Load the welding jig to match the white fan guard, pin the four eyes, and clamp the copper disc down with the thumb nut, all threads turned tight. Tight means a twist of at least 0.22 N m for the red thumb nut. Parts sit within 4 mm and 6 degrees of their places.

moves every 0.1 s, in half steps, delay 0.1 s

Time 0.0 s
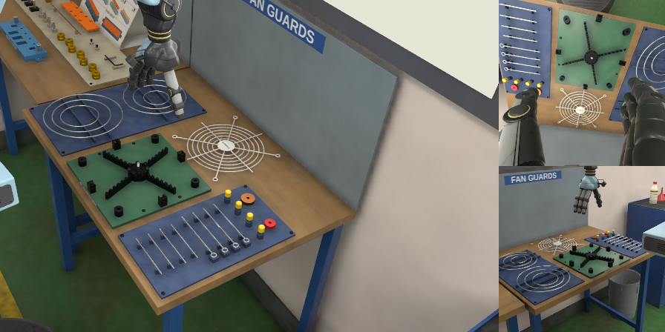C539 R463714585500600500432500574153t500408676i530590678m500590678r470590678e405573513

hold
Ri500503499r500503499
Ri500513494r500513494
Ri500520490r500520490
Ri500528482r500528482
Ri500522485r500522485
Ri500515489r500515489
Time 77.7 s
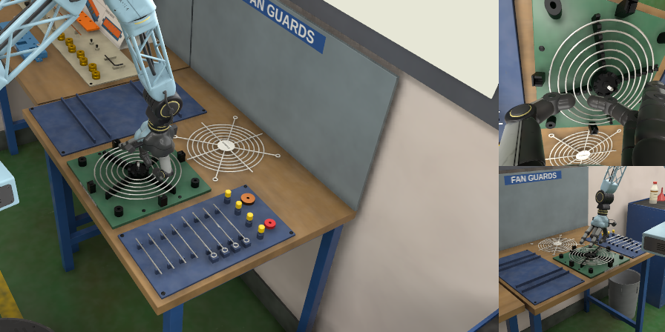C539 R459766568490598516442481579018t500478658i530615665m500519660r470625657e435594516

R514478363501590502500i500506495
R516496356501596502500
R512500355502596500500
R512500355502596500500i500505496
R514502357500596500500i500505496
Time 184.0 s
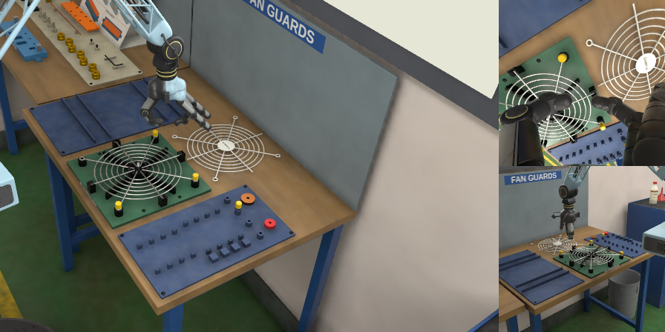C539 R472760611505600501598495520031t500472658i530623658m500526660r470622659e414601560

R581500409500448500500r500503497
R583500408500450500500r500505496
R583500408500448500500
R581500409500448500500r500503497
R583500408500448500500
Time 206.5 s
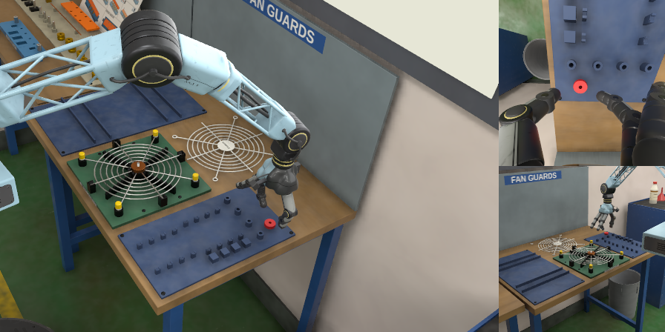C539 R548776540497600501442497581062t500451676i530621660m500536678r470624657e469635499

Rt500512500
R500504502500500498500t500501499m500497499
Rt500505499i500502498m500491498r500497503
Rt500502500i500504496m500501500r500501500
Rt500505500i500504496m500502501
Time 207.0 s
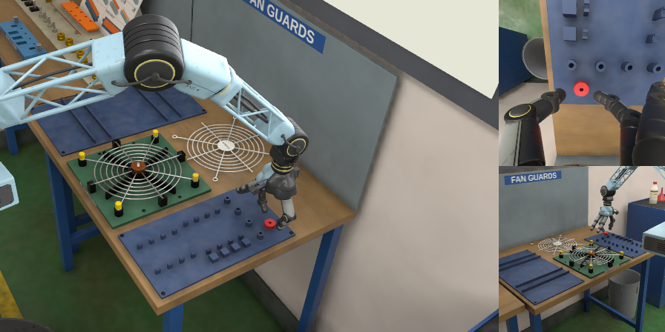C539 R549777540499600502442498581046t500460676i530620661m500529677r470623658e469635499

Rt500501500m500504501
Rt500504499i500503497m500494499r500499501
R498506500t500502500i500504496m500501500r500501499
R498520500t500502500i500505496
R500532500
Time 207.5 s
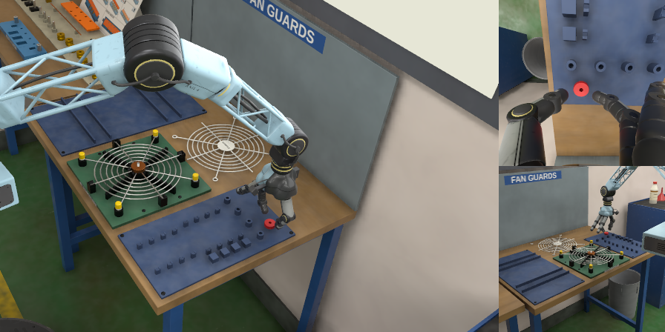C539 R548779540499600502442498581045t500464675i530620661m500531678r470623658e469636499

R500534500r500502498
R500524500i500504496
hold
hold
Ri500504496
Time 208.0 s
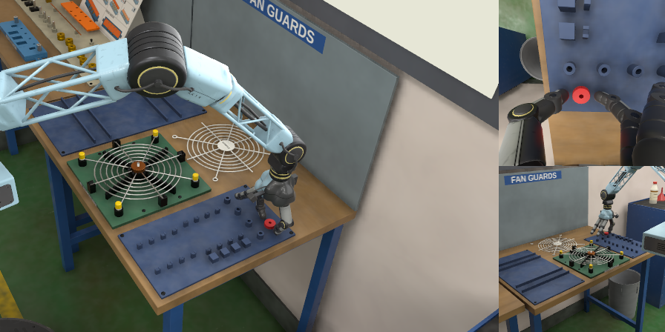C539 R548784540499600501442498581046t500464675i530621660m500533678r470623659e470639500

Ri500503497
Rt500501500m500498500r500502498
Rt500504500m500495500
hold
Rt500504500m500495500
Rt500504500m500495500
Rt500504500m500495500
Rt500504500m500495500
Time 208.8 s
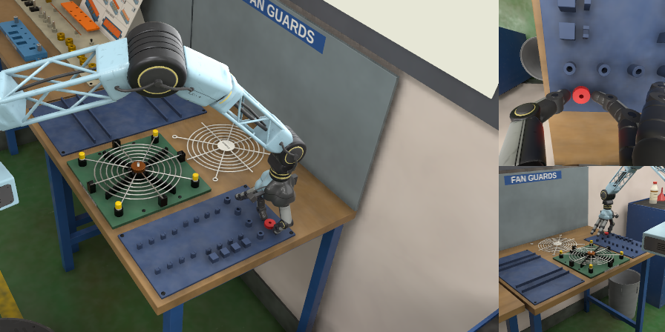C539 R548784540499600501442498581035t500468675i530621661m500526678r470622660e470639500

Rt500504500m500495500
Rt500501500m500497499
Rt500505499i500501499m500491497r500500499
Rt500509497i500497502m500484494r500496503
Rt500511497i500494505m500483494r500493506
Rt500512496i500493505r500493505
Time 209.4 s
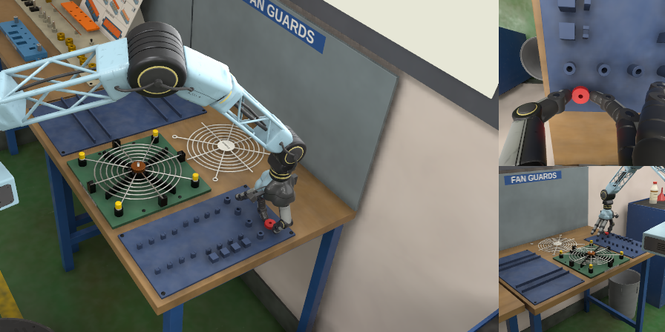C539 R548784540499600501442498581029t500470675i530617664m500523677r470616664e470639500

R500492502t500512497i500495504r500495504
R500478502i500496503r500496503
R502452500i500494504r500494504
R498426501500498500500t500511497i500497502m500484494r500497502
R477404511500484500500
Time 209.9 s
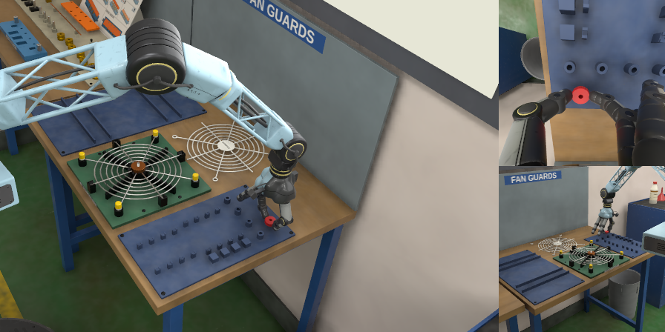C539 R549776540499600502442498581029t500471675i530607671m500523678r470607671e468634499

R447402522500468500500i500499501r500499501
R412432538500446500500
R384472551500428502500
R367498559500418502500i500501500r500501499
R367500561500416502500
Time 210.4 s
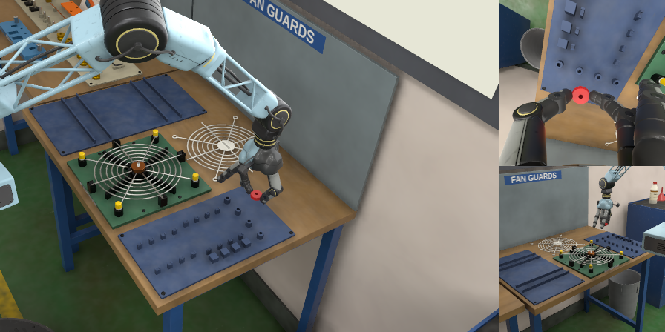C539 R529762549499600501414499551029t500471675i530607671m500523677r470606671e458615497

R365498559500418502500
R365498559500418502500r500497501
R365500559501418502500r500495503
R367500559501418502500
R368500557500418502500r500494503
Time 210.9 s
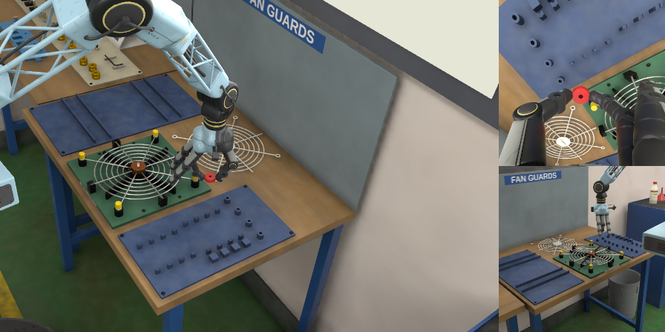C539 R492762565499600500404499473029t500471675i530607671m500523677r470604673e451606501

R367500559500418502500r500497502
R365500559500418502500
R368500557500418502500r500498501
R379500554500424502500r500500499
R391504549500434502500
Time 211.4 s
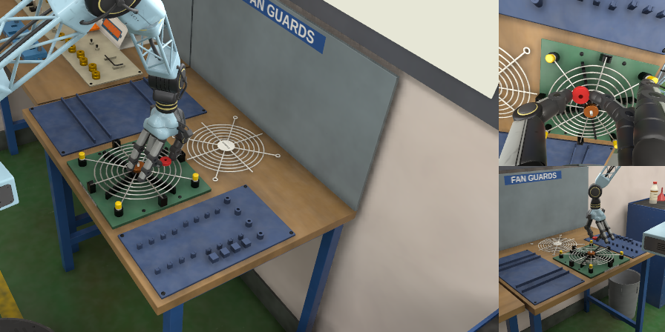C539 R462762578500600498440498420029t500471675i530607671m500523677r470599675e445602510

R419520535500452502500r500499500
R449536522501468502500r500495502
R477536511501484502500
R493524502
R498510500
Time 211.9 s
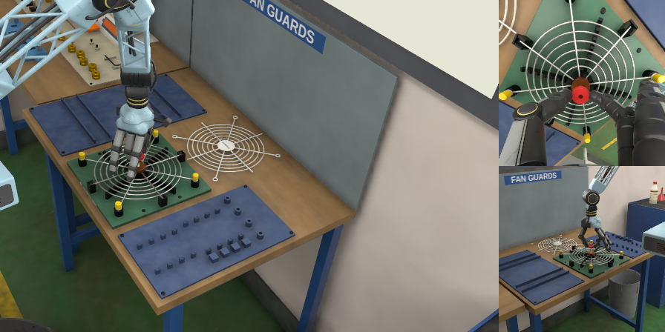C539 R447768585499600498470498405029t500471675i530607671m500523677r470596676e446605518

hold
hold
hold
R500506498
R500512498499500498500
R500516498
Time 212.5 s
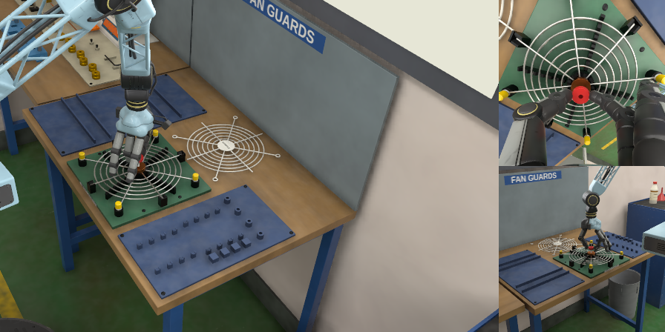C539 R447770584499600498469498405029t500471675i530607671m500523677r470595676e447606519

R500512500
R500510500
R500510500
hold
hold
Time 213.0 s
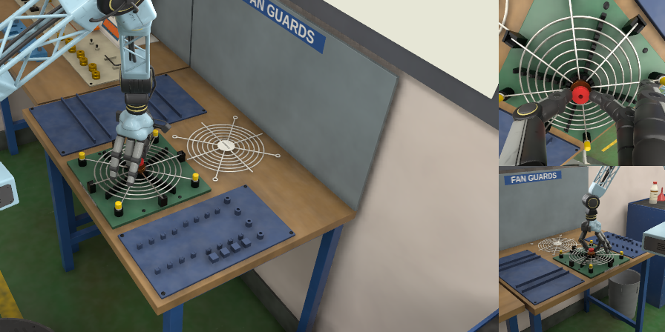C539 R447772585500600498469498405028t500471675i530607671m500523677r470595676e447607521

hold
R500504498500512500500
R500504498500524500500
R498506500500544500500
R498506500500564500500
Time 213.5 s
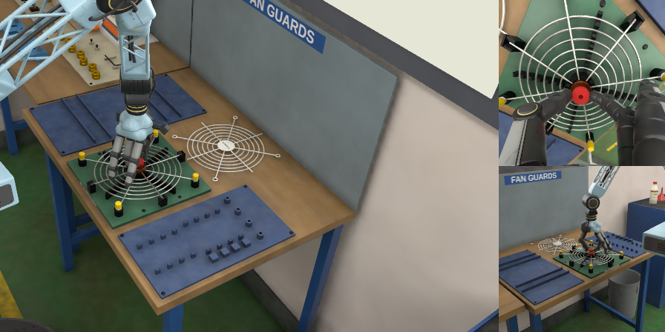C539 R447773585500600498454498411028t500471675i530607671m500523677r470595676e446606522

R498506500500586500500
R498504500498604500500
R498504500498614500500
R498504500500618500500
R498504500500618500500
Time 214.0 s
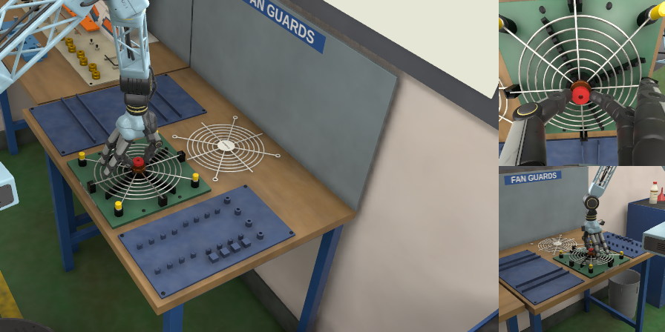C539 R446773585499600499405499469028t500471675i530607671m500523677r470595676e437601531

R498506500500618502500
R498504501500618502500
R498504501500620500500
R498504501498620500500
R498504501498620500500
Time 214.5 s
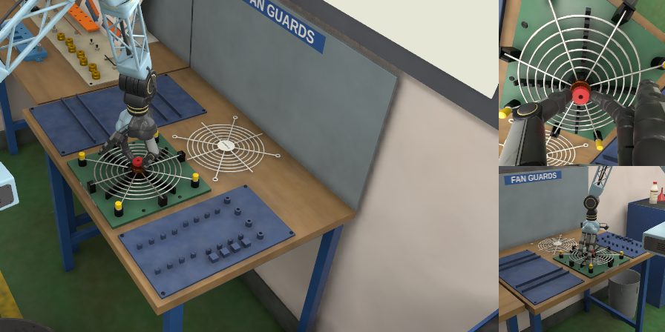C539 R446773585498600501425498566028t500471675i530607671m500522677r470595676e428598541

R498504501500618500500m500485496
R498504501500618500500
R500504502500618500500e458500543
R500504502500618500500
R498504501500618500500
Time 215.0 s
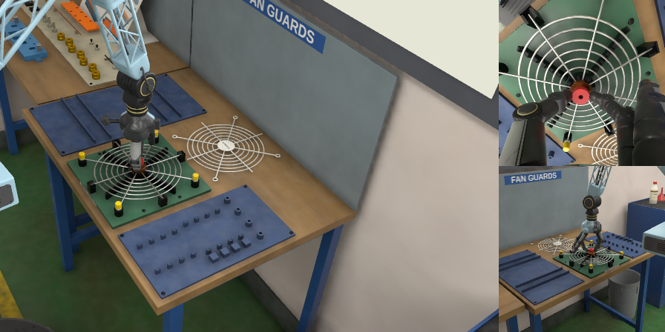C539 R447773585499600502518498598028t500471675i530607671m500522678r470595676e417597551

R500504500500620500500
R500504500500620500500
R500504502500618500500
R500504502500618500500
R500504500500618500500
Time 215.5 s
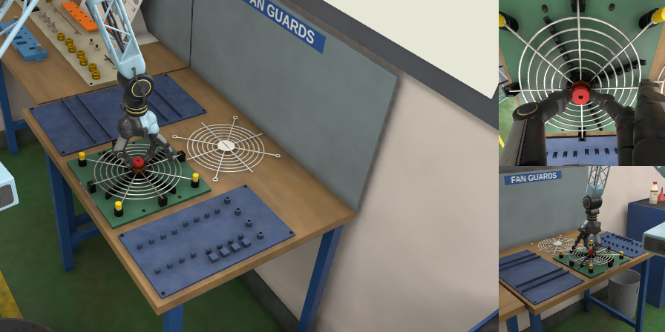C539 R447773585501600502594498535029t500471675i530607671m500523678r470595676e407597560

R498504501500620500500
R498504501498618500500e442520558
R500504502498616500500
R500504502498614500500
R500504500500612500500
